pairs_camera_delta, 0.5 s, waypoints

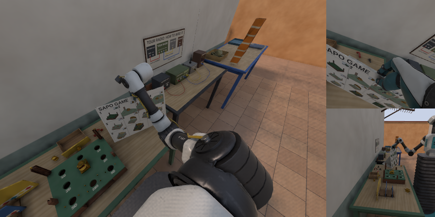R -175 -65 660, -11 77 63, -50 -59 63, 0, tips 16 41 124, 24 53 125, 8 52 126, -10 43 56, -22 41 51. Base. Head -46 46. Camera 793, 0 -69 -72

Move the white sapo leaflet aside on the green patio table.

position x=+8 y=-32 z=+32 rotation rx=+0.4 ry=+24.5 rz=+25.1 thumb thumb_x=+3 thumb_y=+30 thumb_z=-16 index index_x=-4 index_y=-13 index_z=-6 middle middle_x=-3 middle_y=-17 middle_z=-10 ring ring_x=+0 ring_y=+0 ring_z=+0 little little_x=+0 little_y=+0 little_z=+0 | base forward=+0 left=+0 turn_left=+0.0
